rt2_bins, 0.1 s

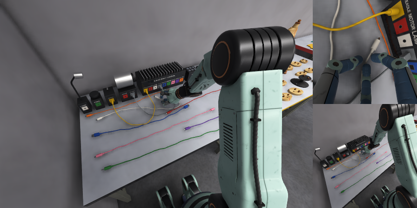R 546 -63 17, 57 33 -75, 68 -71 20, 16, tips 0 -13 147, 20 11 147, -8 9 145. Base. Camera 53 181 593, 62 -24 -75, -37 -93 0

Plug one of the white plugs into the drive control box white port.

0 128 128 128 128 128 127 225 128 128 128 128 128 128 128 128 128 128 128 128
